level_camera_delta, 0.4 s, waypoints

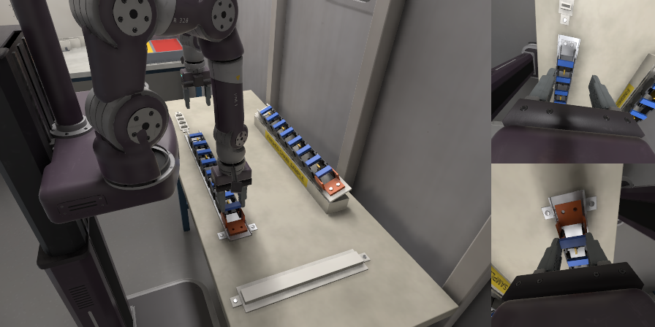R -27 599 632, 0 100 0, -94 0 -35, 47. L -163 497 1047, 0 100 0, 94 0 35, 64. Base. Camera 658, 1 59 81, 100 -2 0

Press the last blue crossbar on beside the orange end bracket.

R499505499500500500490 L500500500 B500500500
